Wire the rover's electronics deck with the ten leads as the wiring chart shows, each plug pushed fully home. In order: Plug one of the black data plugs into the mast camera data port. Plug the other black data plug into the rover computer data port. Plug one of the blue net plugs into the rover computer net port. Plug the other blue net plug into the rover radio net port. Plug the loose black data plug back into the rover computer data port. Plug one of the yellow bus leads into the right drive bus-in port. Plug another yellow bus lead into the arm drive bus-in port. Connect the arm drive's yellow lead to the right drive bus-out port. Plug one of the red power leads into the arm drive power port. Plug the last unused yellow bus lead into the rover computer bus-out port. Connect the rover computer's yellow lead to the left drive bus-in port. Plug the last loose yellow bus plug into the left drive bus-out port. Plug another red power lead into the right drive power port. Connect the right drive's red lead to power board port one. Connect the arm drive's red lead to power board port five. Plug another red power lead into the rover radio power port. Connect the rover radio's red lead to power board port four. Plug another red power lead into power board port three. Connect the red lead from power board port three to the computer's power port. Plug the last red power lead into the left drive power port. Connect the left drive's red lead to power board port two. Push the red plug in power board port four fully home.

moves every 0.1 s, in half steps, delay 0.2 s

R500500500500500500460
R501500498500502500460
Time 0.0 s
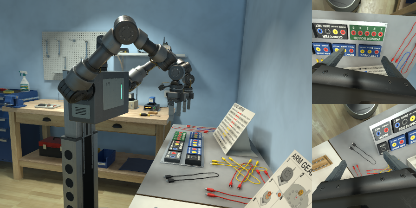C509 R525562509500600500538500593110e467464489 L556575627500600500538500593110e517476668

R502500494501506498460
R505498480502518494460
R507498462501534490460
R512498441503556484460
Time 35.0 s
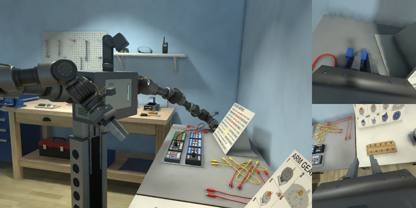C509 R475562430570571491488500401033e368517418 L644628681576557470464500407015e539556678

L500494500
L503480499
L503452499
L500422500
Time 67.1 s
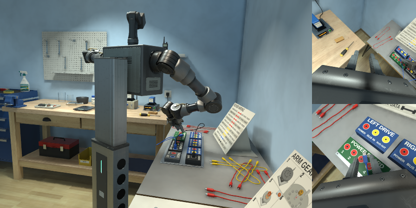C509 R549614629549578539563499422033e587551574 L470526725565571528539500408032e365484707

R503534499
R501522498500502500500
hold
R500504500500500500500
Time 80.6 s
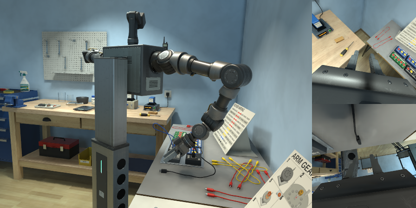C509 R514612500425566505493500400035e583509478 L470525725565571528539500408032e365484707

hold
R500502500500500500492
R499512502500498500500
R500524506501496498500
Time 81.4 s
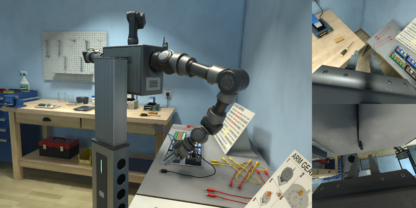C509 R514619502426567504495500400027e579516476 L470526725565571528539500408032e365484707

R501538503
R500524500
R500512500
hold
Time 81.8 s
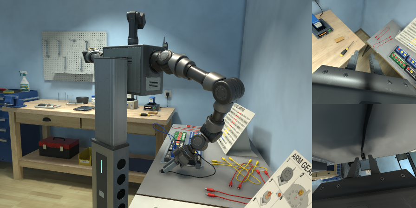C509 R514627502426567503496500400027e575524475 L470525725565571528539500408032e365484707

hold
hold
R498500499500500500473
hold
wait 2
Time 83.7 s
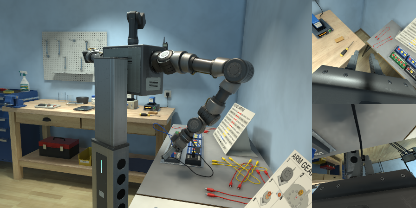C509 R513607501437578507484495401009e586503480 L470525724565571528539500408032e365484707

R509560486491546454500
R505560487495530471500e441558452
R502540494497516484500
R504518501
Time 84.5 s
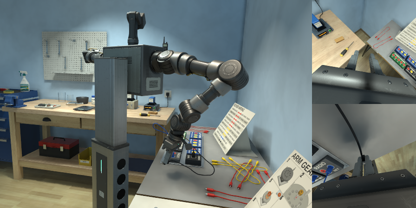C509 R516615500474595516447500415009e579507473 L470526725565571528539500408032e365484707

hold
hold
hold
hold
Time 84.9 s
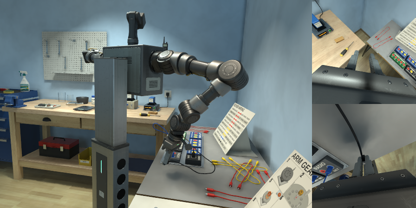C509 R515615499474595516447500415009e579507473 L470525724565571528539500408032e365484707

hold
R502500501 L501500498 B500500498
R503500503 L504500499 B499500496
R505500504 L509500499500502500500 B499500494
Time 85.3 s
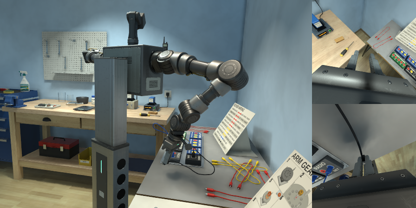C509 R515615499474595516447500415009e579507473 L470525725565571528539500408032e365484707

R506500506500498500500 L509500499 B499500493
R508500507 L509500499500502500500 B499500491
R509500510500496500500 L509500499 B498500489
R512500508 L511500500500502500500 B498500487
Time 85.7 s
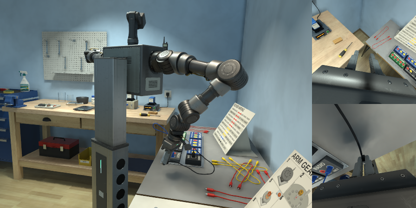C509 R515615499475595516446500416009e578507472 L474526724566571526537500407032e367483709

R515500512500496500500 L509498499 B497500486
R517498512500496500500 L509500499500502500500 B497500485
R520498515500494500500 L507500498 B497500483
R521500518500494500500 L507500498500502500500 B497500482
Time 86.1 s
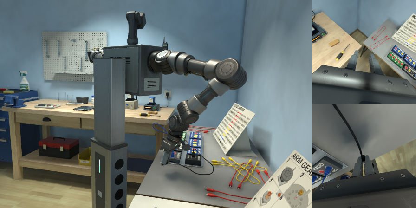C509 R514615498475595517444500417009e574506467 L482525722567571523532500405032e375482713

R522500521500492500500 L507500498 B497500481
R524500521500492500500 L507500498500502500500 B497500480
R527500520502492501500 L507500498 B497500479
R530500523502492501500 L507500498 B496500477
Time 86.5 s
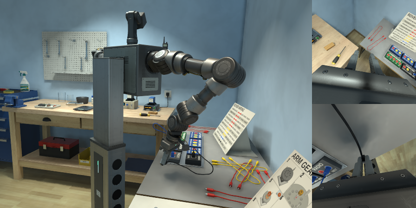C509 R513615497475595517444500417009e569504461 L490526719568571518526500403032e383482717

R530500523500492500500 L505500498 B496500477
R529500525500490500500 L505498498500502500500 B496500476
R531500526500490500500 B496500475
R533500526500490500500 L504500499 B496500475
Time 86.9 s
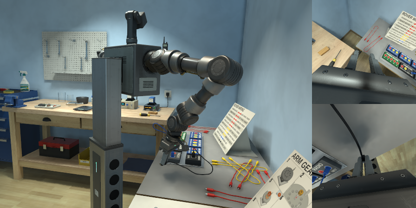C509 R512615497475595518443500418009e565503456 L498526716569571514520500402032e390481720

R535500527500490500500 B496500476
R535500527500490500500 B495500475
R535500527500488500500 B495500474
R533500526500488500500 L499498497 B496500475
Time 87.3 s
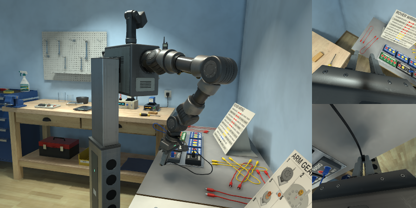C509 R512615496475595518443500418009e557503449 L508526711570571508511500401032e400481723

R535500527500488500500 B496500475
R536500530499490502500 L502500501 B496500475
R536500530499490502500 B496500475
R535500527500490500500 B496500476
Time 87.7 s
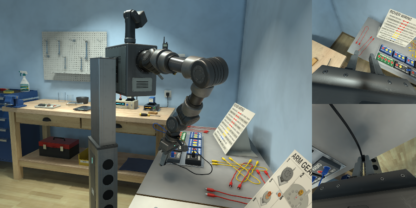C509 R512615496475595518443500418009e546505441 L517525705571571503504500400032e410481726

R533500526500490500500 L496500501 B496500477
R533500526500490500500 B496500478
R533500526498490499500 L495500502 B496500478
R532500524498490499500 L497500503 B496500479
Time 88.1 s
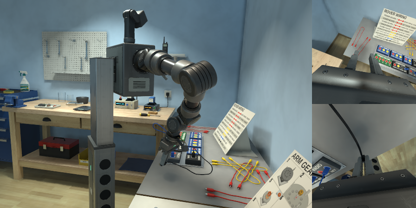C509 R512615496475595518442500418009e535510434 L524526699571571498497500400032e420481728

R530500523500490500500 L497500503500498500500 B497500480
R528500523500490500500 L495500502 B497500482
R528500523500492500500 L495500502 B497500483
R526500522500492500500 L494500504 B497500484
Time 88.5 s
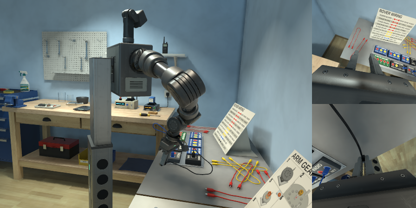C509 R512615496475595518443500418009e525518430 L530526695570571494492500400032e427481728

R522500521500492500500 L494498504 B498500485
R521500518500492500500 L494500504500498500500 B498500487
R519500517500494500500 L494500504 B498500489
R518500515500494500500 L492500506500498500500 B498500491
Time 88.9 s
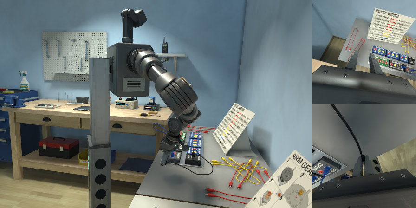C509 R513615497475595518444500417009e519525430 L534525691570571491487500401032e433482729

R514500513498494499500 L492500506500498500500 B499500492
R513500511 L492500506 B499500494
R512500508500496500500 L494500506500498500500 B499500496
R510500508 L494500506500498500500 B499500498
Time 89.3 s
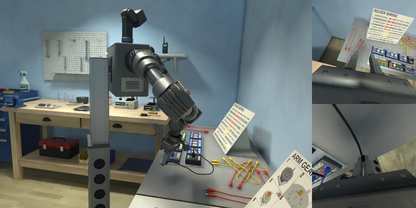C509 R514615498475595517445500417009e517530430 L535525689570571491486500401032e435483729

R508500507500496500500 L492500506
R510500508 L492500506500498500500
R511500506 L492500506 B498500502
R511498506 L494500504500498500500 B495500503
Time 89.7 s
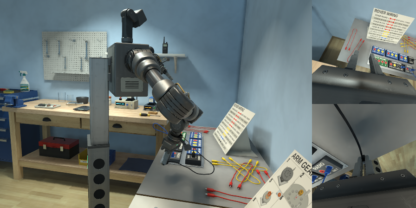C509 R515615499474595517446500416009e517533431 L534526690570571491487500401032e435483729

R511498506 L492498504 B493500505
R511498504 L490498503 B493500505
R515500501500502500500 L492498504500498500500 B491500506
R517500500 L497500503 B490500507
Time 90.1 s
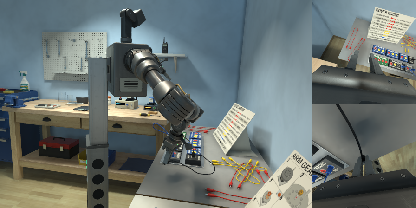C509 R516615500474595516447500415009e518534433 L530526691570571492489500401032e430484728

R521500501500502500500 L497500503 B488500508
R520500503500502500500 L495500502 B487500509
R520500503500504500500 B486500509
R519500500500504500500 L495498502 B486500510
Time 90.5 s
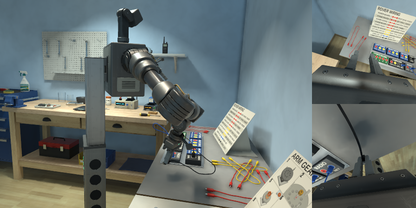C509 R517615500474595516448500415009e518535434 L522526692570571494492500400032e422485726

R523500500500504500500 B485500510
R525500500500504500500 L497500501500498500500 B483500511
R525500500500506500500 B483500511
R523500500 L496500501 B483500511
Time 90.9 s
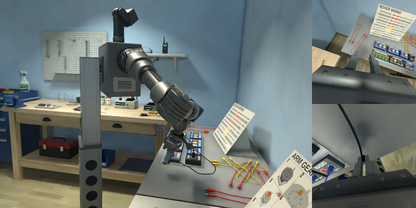C509 R517615501474595516448500415009e517535435 L512526693571571496495500400032e411485724

R523500500501504498500 B483500511
R525500500501504498500 L499500502 B483500511
R525500502500506500500 B483500512
R525500500500506500500 B483500512
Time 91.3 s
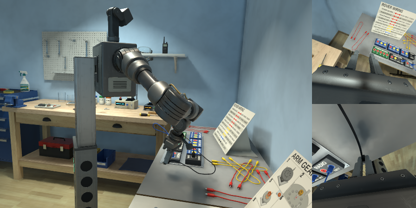C509 R517615501474595516448500414009e515535435 L499526692571571499499500400032e396485719

R523500500500506500500 B484500511
R522498497 L501500498 B484500510
R520500496500504500500 B485500510
R518500498500504500500 L503500499 B486500509
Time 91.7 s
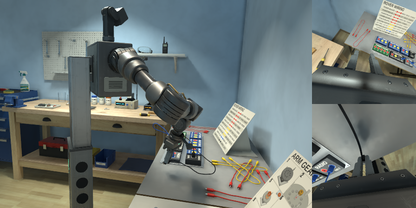C509 R517615501474595516448500415009e514535436 L489525692571571502502500400032e385485715

R516500497500506500500 L503500499 B488500508
R516500497 L505500498500502500500 B489500508
R514500496500504500500 L505500498 B490500507
R511500498 L504500499 B491500506
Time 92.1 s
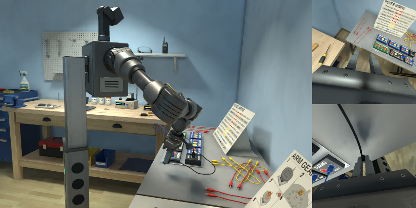C509 R516615501474595516447500415009e512534436 L482525691571571503504500400032e378485713

R508500496500504500500 L504500499 B493500504
R506500496 L505500498 B494500504
R506500496 L507500498
R503500497500502500500 L505500498500502500500 B498500502
